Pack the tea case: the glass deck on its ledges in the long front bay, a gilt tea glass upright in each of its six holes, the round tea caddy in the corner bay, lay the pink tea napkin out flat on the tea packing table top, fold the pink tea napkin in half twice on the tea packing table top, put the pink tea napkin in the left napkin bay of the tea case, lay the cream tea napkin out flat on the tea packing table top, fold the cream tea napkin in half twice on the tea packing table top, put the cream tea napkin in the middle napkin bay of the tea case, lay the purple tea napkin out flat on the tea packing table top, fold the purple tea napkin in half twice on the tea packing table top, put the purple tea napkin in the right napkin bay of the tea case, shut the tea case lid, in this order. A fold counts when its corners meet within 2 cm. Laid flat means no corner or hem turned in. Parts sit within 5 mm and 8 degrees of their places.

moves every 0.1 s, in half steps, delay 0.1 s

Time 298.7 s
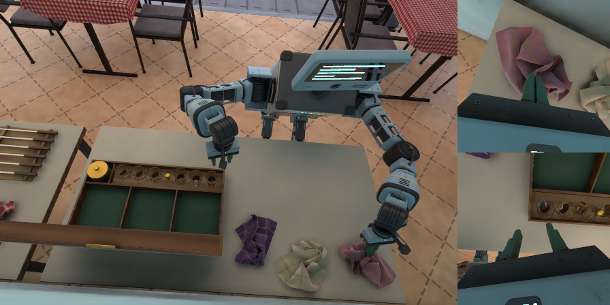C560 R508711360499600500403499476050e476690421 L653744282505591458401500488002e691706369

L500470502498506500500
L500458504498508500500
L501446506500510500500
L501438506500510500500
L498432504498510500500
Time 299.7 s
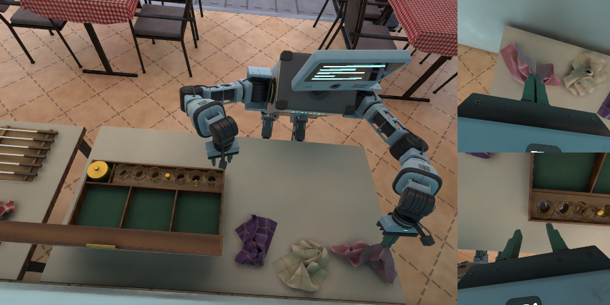C560 R508711360499600500403499476050e476690421 L653714284498589455400500505002e690691372

L501438506498512500500
L499438508498512500500
L499442510498510500500
L499442510498510500500
L497444514500512500500
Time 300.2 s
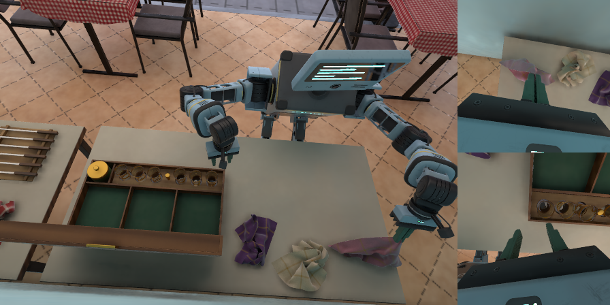C560 R508711360499600500403499476050e476690421 L653698286493589454401500515002e687683373

L494446519500512500500
L490446525498514500500
L490448529498518500500
L493452533498520500500
L491452537500524500500e511476513
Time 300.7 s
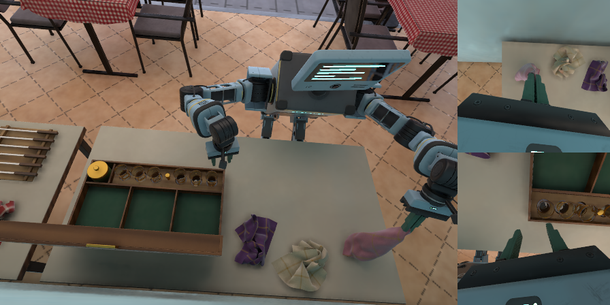C560 R508711360499600500403499476050e476690421 L651683292486588455404500529002e687676376

L489454541500524500500e513476513
L488456543500524500500e513480513
L486456545500524502500e513482513
L486458547500524502500
L486458549500524500500
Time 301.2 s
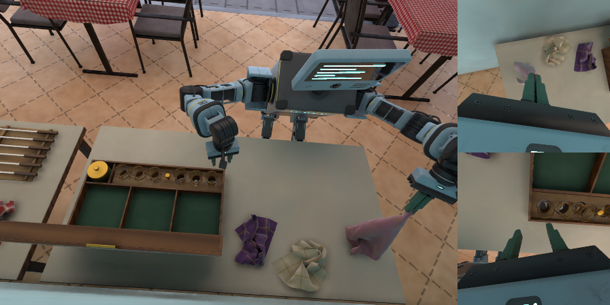C560 R508711360499600500403499476050e476690421 L647670304476588458413500550002e690671380

L484460550500524500500
L482460552500524500500
L484462552500524500500
L484462550500522502500
L484460552500524502500
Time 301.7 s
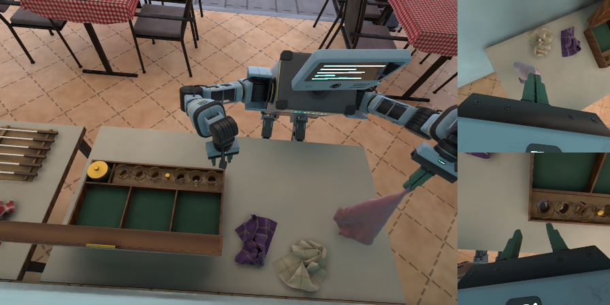C560 R508711360499600500403499476050e476690421 L643659318467587464427500568002e691667382

L486460551500524500500
L486460551498524500500
L486460551498524500500
L486464551500524500500
L488466545500522502500e495478516
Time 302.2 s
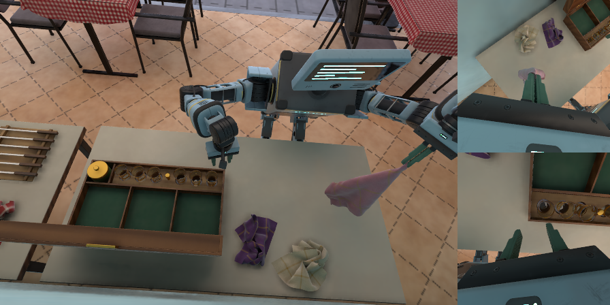C560 R508711360499600500403499476050e476690421 L639648332459587472444500583002e690661386

L489470537500518502500
L494476527500512500500
L495488516500508500500
L499494506
hold
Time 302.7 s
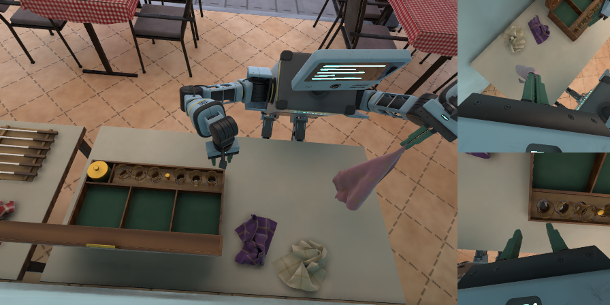C560 R508711360499600500403499476050e476690421 L636642340455586477454500589002e689658388

L500500500
hold
hold
hold
hold
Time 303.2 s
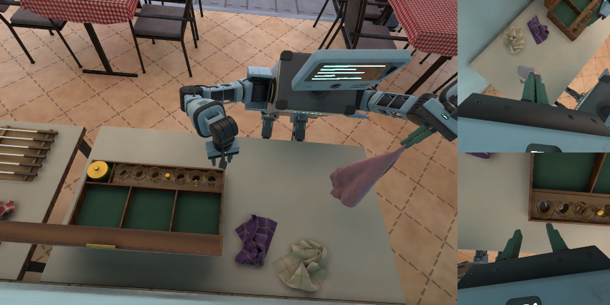C560 R508711360499600500403499476050e476690421 L636642340455586477455500589002e688658388

hold
hold
hold
hold
hold
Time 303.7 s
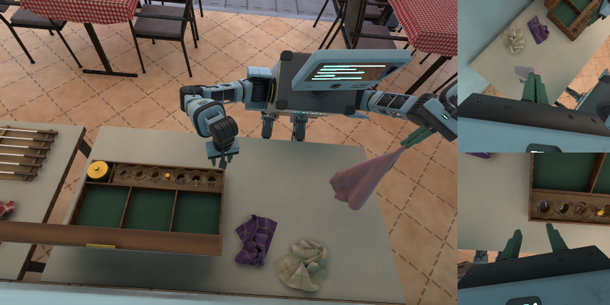C560 R508711360499600500403499476050e476690421 L636642340455586477455500589002e688658388

hold
hold
hold
hold
hold
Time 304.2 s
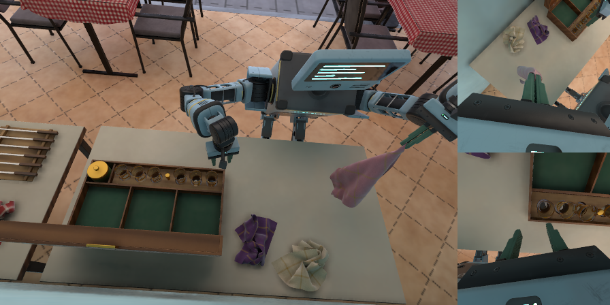C560 R508711360499600500403499476050e476690421 L636642340455586477455500589002e688658388

hold
hold
hold
hold
hold
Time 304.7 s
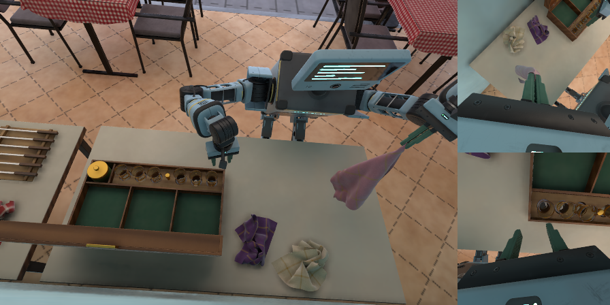C560 R508711360499600500403499476050e476690421 L636642340455586477455500589002e688658388

hold
hold
hold
hold
hold
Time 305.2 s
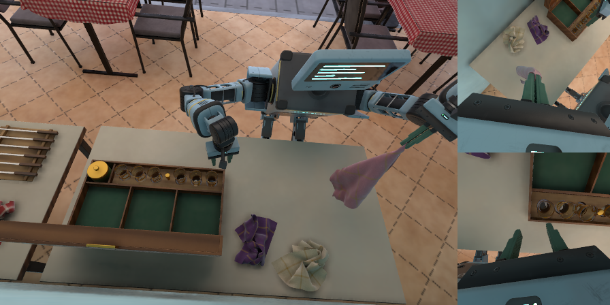C560 R508711360499600500403499476050e476690421 L636642340455586477455500589002e688658388

hold
hold
hold
hold
hold
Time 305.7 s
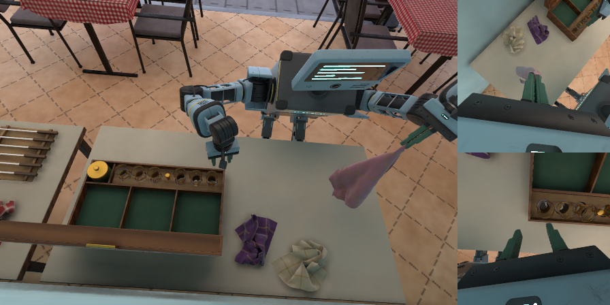C560 R508711360499600500403499476050e476690421 L636642340455586477455500589002e688658388

hold
hold
hold
hold
hold
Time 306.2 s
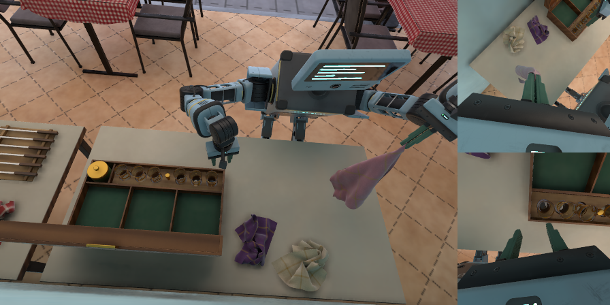C560 R508711360499600500403499476050e476690421 L636642340455586477455500589002e688658388

hold
hold
hold
hold
hold
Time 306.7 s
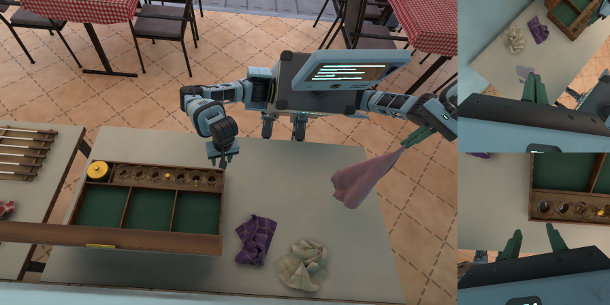C560 R508711360499600500403499476050e476690421 L636642340455586477455500589002e688658388

hold
hold
hold
hold
hold
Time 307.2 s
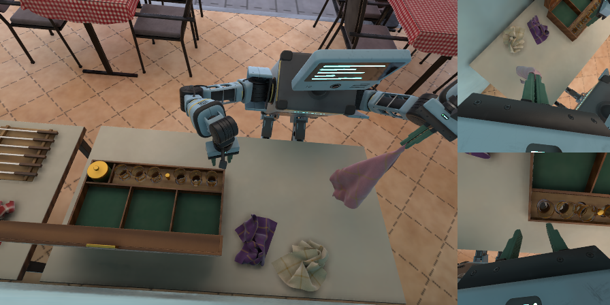C560 R508711360499600500403499476050e476690421 L636642340455586477455500589002e688658388

hold
hold
hold
hold
hold
hold
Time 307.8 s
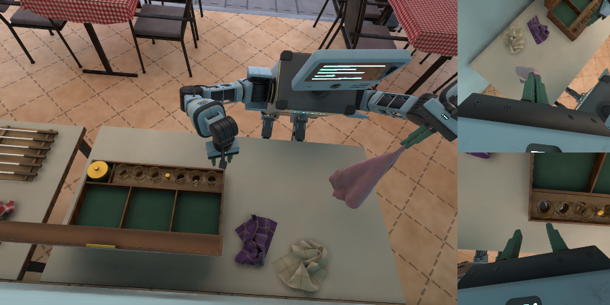C560 R508711360499600500403499476050e476690421 L636642340455586477455500589002e688658388

hold
hold
hold
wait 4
R502500500
R506500499500500498500
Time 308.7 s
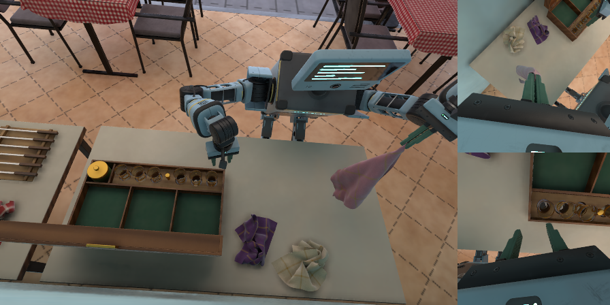C560 R508711360499600500403499476050e476690421 L636642340455586477455500589002e688658388

R512500501499500494500
R520500502499502492500
R526500502499502488500e500496502
R534500501501504486500e500492504
R541498505500504482500e500494502
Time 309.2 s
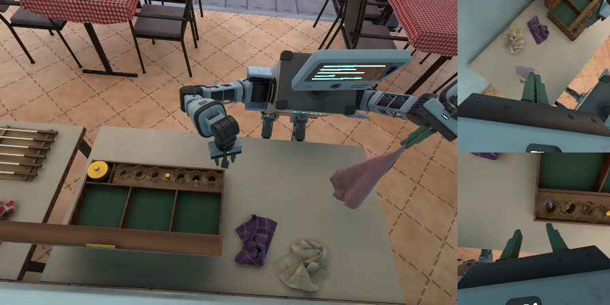C560 R513711360507600500403506478050e476690421 L637642340455586477455500589002e688658388

R549496508502504478500e498498504
R555496509504506476500e498500504
R561492511504508474500e500496502
R567486514507510469500e500496502
R572482518509512467500e500496502
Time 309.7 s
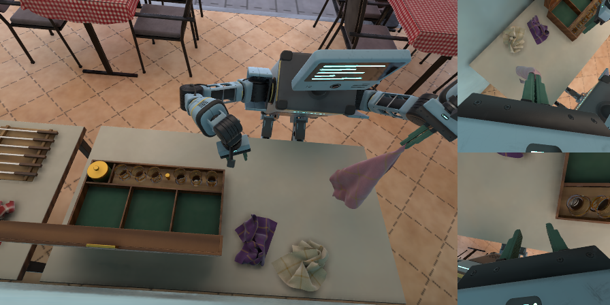C560 R526710362525597502405525483050e476689421 L636642340455586477455500589002e688658388

R574478522513512465500e500496502
R578472525517514462500e499496506
R579464529521516460500e499496506
R581456531526518458500e499496506
R579448533532518457500e499494506
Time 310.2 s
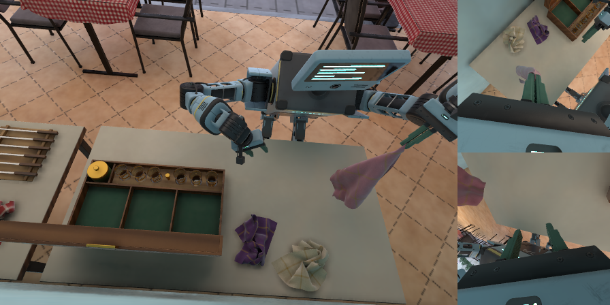C560 R550701370560580510420560504050e476688423 L637642340455586477455500589002e688658388

R575440532536520457500e499494506
R573434532543522458500e499496506
R567428530551522458500e499498506
R560422525555522457500e499494508
R552418518559522459500e497498508
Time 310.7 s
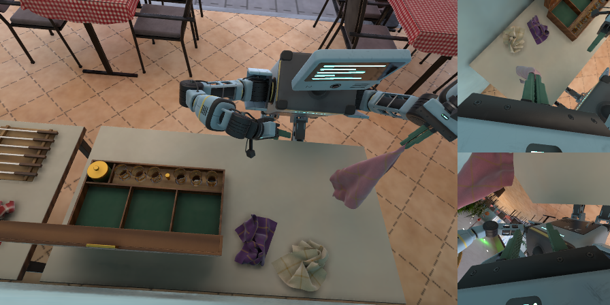C560 R569684378587544521452575546050e476686425 L637642340455586477455500589002e688658388

R545416510565522460500e499496506
R536418501571520462500e499494508
R525422492575518461500e497496510
R519426482579518463500e497500508
R510432471583518465500e495500510
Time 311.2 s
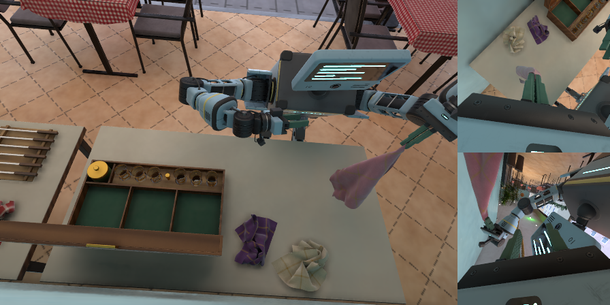C560 R579663379599502517484544588050e475684426 L637642340455586477455500589002e688658388

R501440462585516467500e493502513
R492452455589516466500e495502512
R483466447589516466500e493506515
R477478446589514466500e491508515
R475494446591512466500e491506517
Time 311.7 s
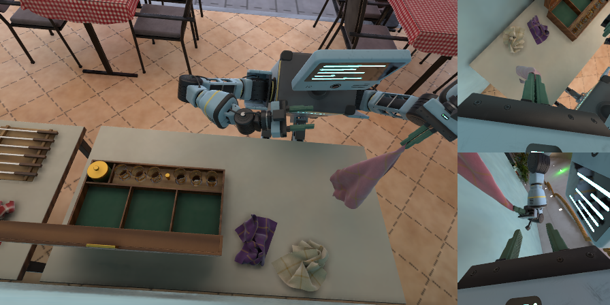C560 R578648366593467483501456590050e474685430 L637642340455586477455500589002e688658388

R471510446591510466500
R470526450594510468500
R468540459592508468500
R471550468590508468500
R474560478588506470500
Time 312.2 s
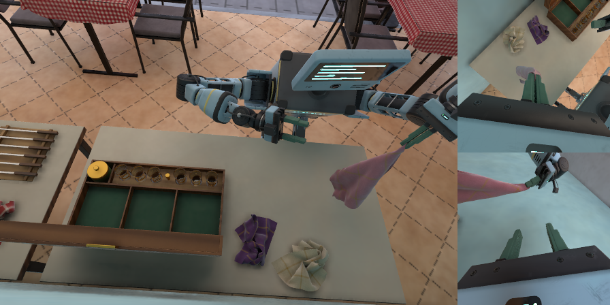C560 R570655353579473446483404524050e471689434 L636642340455586477455500589002e689658388

R479568490584506475500
R484570501580506477500
R489572513578504477500
R492572523575504480500
R497568530569502484500
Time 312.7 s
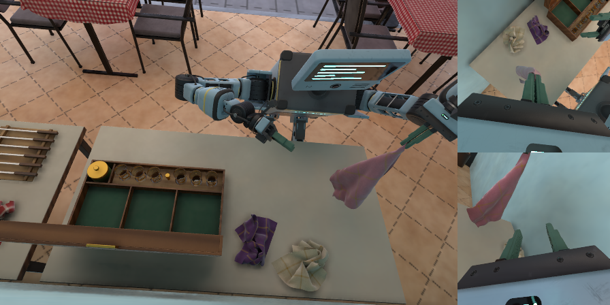C560 R565672352573502432463417458050e469692438 L637642340455586477455500589002e689658388

R499564536563502487500
R499560540561502487500
R502554542555502489500
R502548542549500492500
R502542542544500494500e497500514
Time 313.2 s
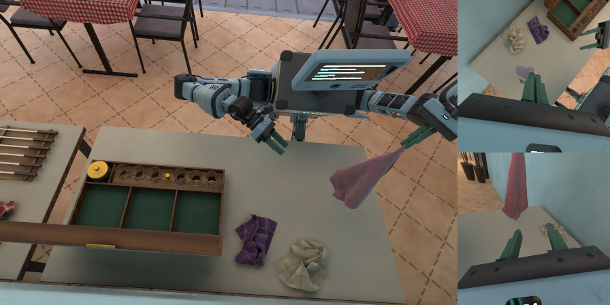C560 R565691364574533442452465419050e467696443 L636642340455586477455500589002e689658388

R501536540538500497500
R501528536532500497500
R503522532528500498500
R502516526522500498500
R502512518516500499500
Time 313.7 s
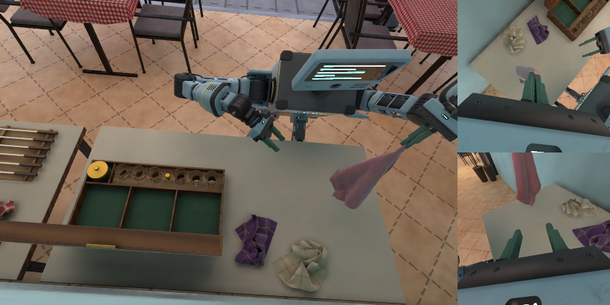C560 R565699374575548455451494413050e467697445 L636642340455586477455500589002e689658388

R499508510510498499500
R500504504
hold
hold
hold
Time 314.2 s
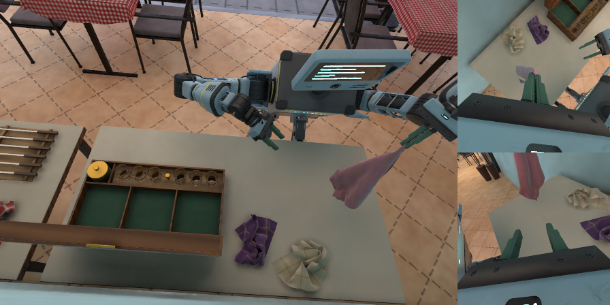C560 R565701376576550458452500412050e467697445 L636642340455586477455500589002e689658388

L500500500502498500500
L498502498504492502500
L496502498506484503500
L496502496508478505500
L496504494513472509500
L493506493515468509500
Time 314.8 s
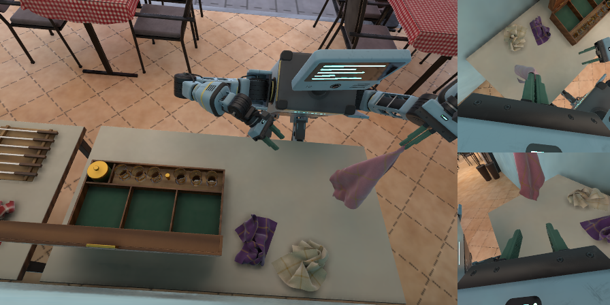C560 R565701376576550458452500412050e467697445 L636643339455586476443493582002e688658388

L493504493515466509500
L494504495515466509500
L494506495515466509500
L493506493515466509500
L493504493515466509500e500500502
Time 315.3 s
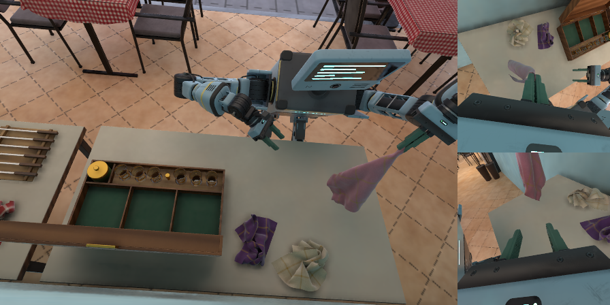C560 R565701376576550458452500412050e467697445 L634644337456586474421477557002e688659387

L494504495515466509500e502496504
L496504494513466509500
L496504494513468509500
L496506494515468509500
L494506495515466509500
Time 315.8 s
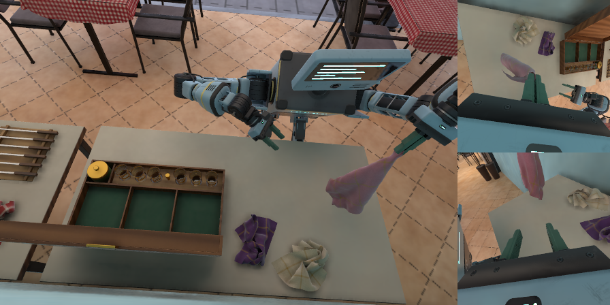C560 R565701376576550458452500412050e467697445 L633645336457586472411466529002e688659387

L494504495515466509500
L494504495515466509500
L494504495515466511500
L496504494513466509500
L496504494513466509500
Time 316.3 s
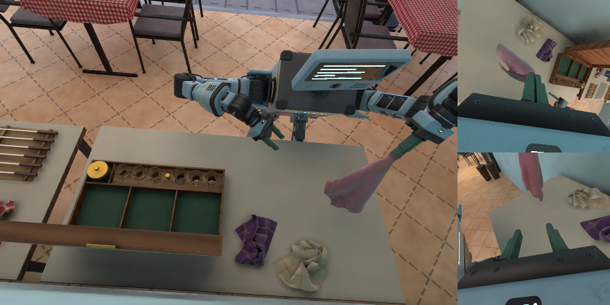C560 R565701376576550458452500412050e467697445 L631647334459586470411455491002e687659387

L492504495513468511500
L493506493513468511500
L493506493515466511500e498496502
L494504495513466511500
L494502495513466511500
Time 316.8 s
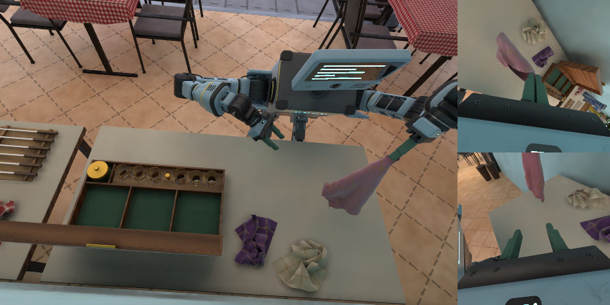C560 R565701376576550458452500412050e467697445 L630648333461586469422451461002e686659387

L496504494513466511500
L496506494513466511500
L494506495511466511500
L494506495513466513500
L494504495513468513500
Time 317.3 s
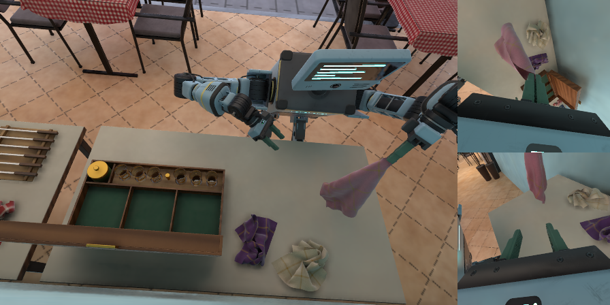C560 R565701376576550458452500412050e467697445 L628650331462586466445450433002e686659386

L494504495513468511500
L494504495513466511500
L493504493513466511500
L495504492513466511500e496496504
L495504492513466511500e494494504
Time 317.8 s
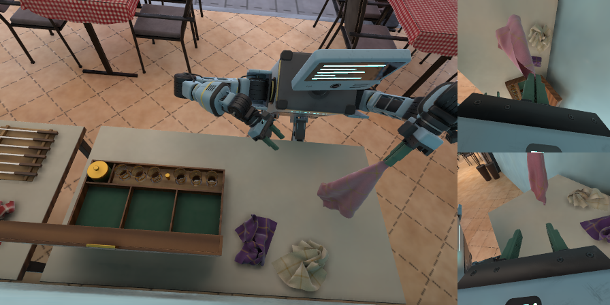C560 R565701376576550458452500412050e467697445 L626651330463586465478456413002e684659386

L496504494511466511500
L494504497511468511500
L496504496511470511500
L496504496511474509500
L496502496506482505500
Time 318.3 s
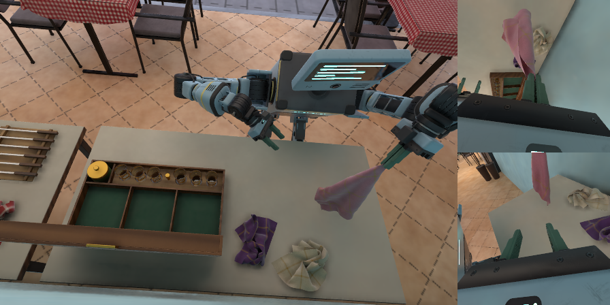C560 R565701376576550458452500412050e467697445 L625652328465586464508464407002e683659386

L498500498504490504500
L500500500502494502500
hold
hold
hold
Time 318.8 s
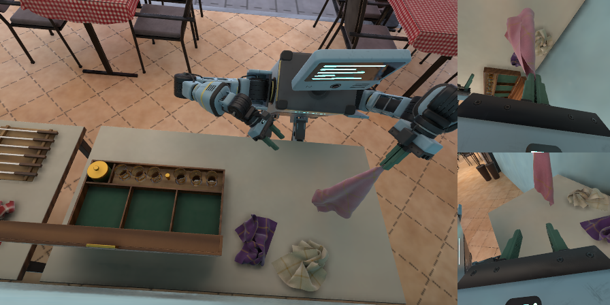C560 R565701376576550458452500412050e467697445 L624653328466587464518468407002e682659386

hold
hold
hold
hold
hold
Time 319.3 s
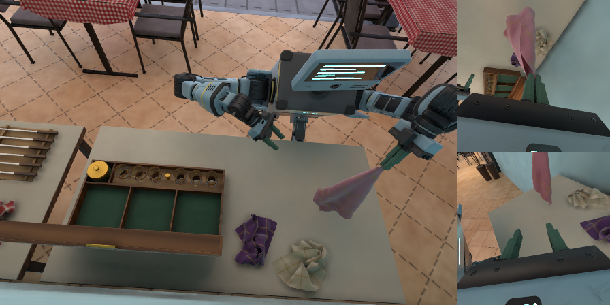C560 R565701376576550458452500412050e467697445 L624653328466587464518468407002e682659386

hold
hold
hold
hold
hold
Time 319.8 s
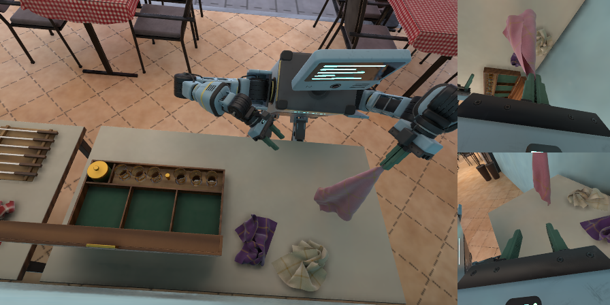C560 R565701376576550458452500412050e467697445 L624653328466587464518468407002e682659386

hold
hold
hold
hold
hold
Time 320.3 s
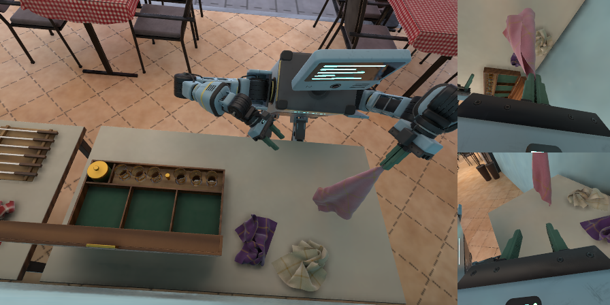C560 R565701376576550458452500412050e467697445 L624653328466587464518468407002e682659386

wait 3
L502498498498500498500
L504496496496498496500
L508492495490496495500
L509490493483496493500
R500500502 L513488491481494492500
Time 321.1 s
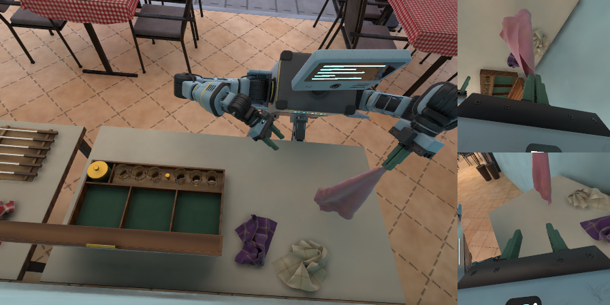C560 R565701376576550458452500412050e467697445 L626651327470585456518460410002e684658387

L515486489479494490500
L513484489477494490500
L513484489477494488500
L515484489477494488500
L515484491477494490500e512502499
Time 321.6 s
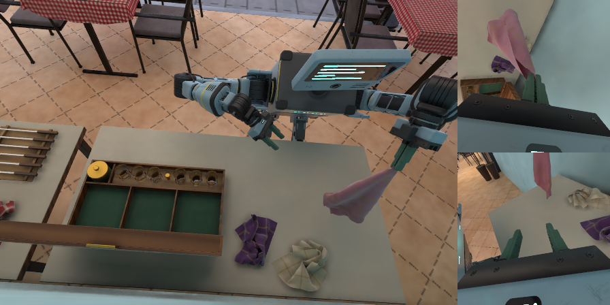C560 R565701377576550458452500412050e467697445 L630647324482577438518441421002e687656389

L513484491477492490500e510508495
L513484491477492488500e506508496
L513482491477494488500e508504497
L513482491477494488500e508506497
L513482493477494490500e505510492
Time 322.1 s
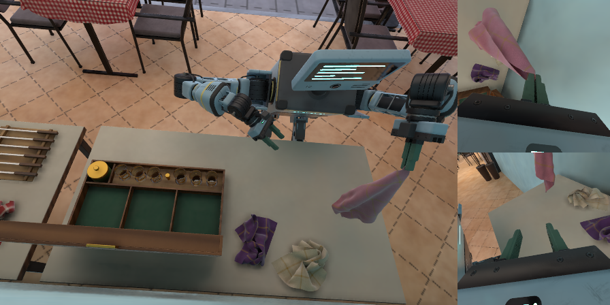C560 R565701377576550458452500412050e467697445 L634642321494563422515424437002e690658388

L513482491477494490500e505514490
L515482489477494488500e505512492
L513482491477494488500e508508495
L513480493477494490500e505508494
L513480493479492490500e503512492
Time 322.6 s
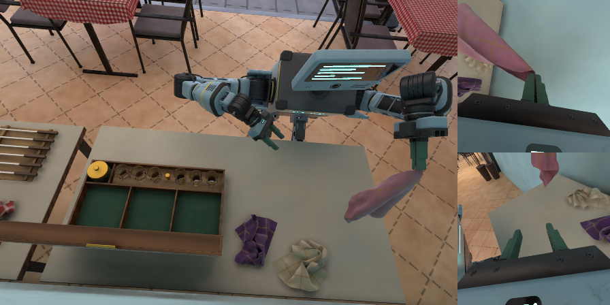C560 R565700377576550458452500412050e467697445 L637638319503546412510412454002e691661386

L513484493481494490500e503510494
L509486493481496492500e505510494
L508490495487496493500e501512492
L504494498492498495500e497510492
hold
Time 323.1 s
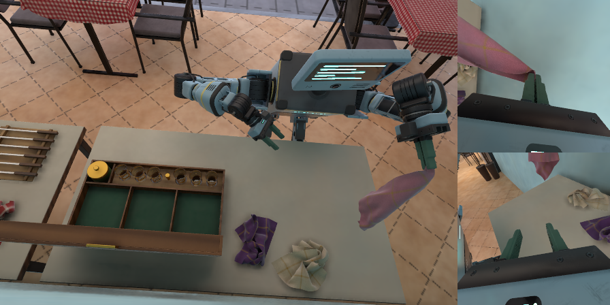C560 R565701377576550458452500412050e467697445 L640634318511532406504405468002e692664385

hold
hold
hold
L500500500
hold
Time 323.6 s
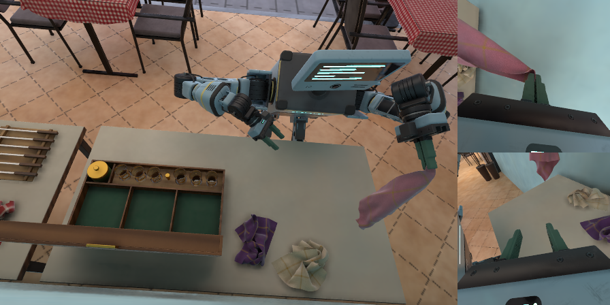C560 R565701377576550458452500412050e467697445 L640634318511531406504405469002e692665384

hold
hold
hold
hold
hold
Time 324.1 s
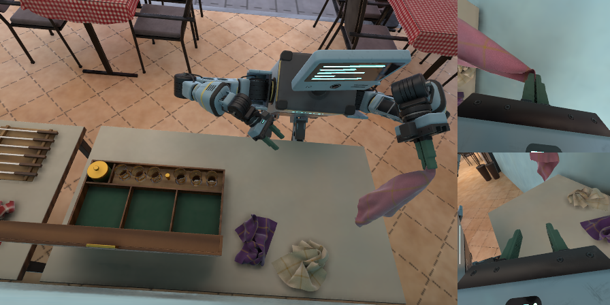C560 R565701377576550458452500412050e467697445 L640634318511531406504405469002e692665384

hold
hold
hold
hold
hold
